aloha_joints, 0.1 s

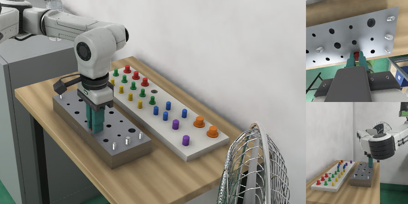R joints -60 75 95 134 -76 -97 -73, 607 -31 864, 0 0 -100, 0 -100 0, 15. Torso joints 356. Base. Camera 120 -882 1560, 52 66 -54, 80 -59 5
[-1.047, 1.313, 1.657, 2.332, -1.327, -1.688, -1.282, 0.16, 0.356, 0.000, 0.000, 0.000]

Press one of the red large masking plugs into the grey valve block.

[-1.051, 1.305, 1.671, 2.331, -1.312, -1.683, -1.279, 0.00, 0.356, 0.000, 0.000, 0.000]
